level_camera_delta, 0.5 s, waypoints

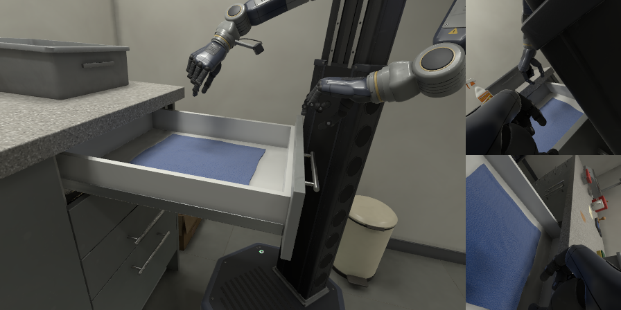R -89 139 760, -34 93 15, -39 0 -92, 22, tips 15 21 124, 15 72 125, 6 44 75, -10 41 66, -22 39 60. L 202 150 573, -34 88 33, 72 47 -52, 22, tips 15 -21 124, 15 -73 125, 7 -43 74, -10 -40 66, -22 -39 60. Camera 1067, 3 41 91, 100 -7 0

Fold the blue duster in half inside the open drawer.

R473559505505491510501t500500500i500500500m500500500r500500500l500500500 L441503574468561488499t500500500i500500500m500500500r500500500l500500500
